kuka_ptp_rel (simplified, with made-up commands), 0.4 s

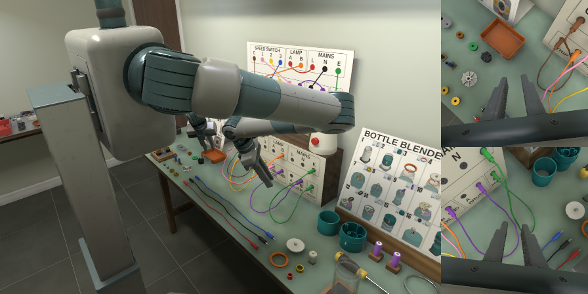R joints 72 17 -115 120 -137 97 -18, 476 -93 978, 39 -26 -88, -73 -67 -13, 27. L joints 66 50 -112 130 28 -90 143, 466 306 971, 38 28 -88, 73 -67 10, 27. Torso joints 946. Camera -159 -741 1592, 49 74 -45, 81 -58 -7

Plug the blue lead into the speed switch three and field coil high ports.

R: PTP_REL {A1 -3.28, A2 4.59, A3 -0.99, A4 1.69, A5 4.02, A6 3.07, A7 12.72}
L: PTP_REL {A1 -5.83, A2 -0.70, A3 2.09, A4 -1.90, A5 3.52, A6 -5.72, A7 13.46}
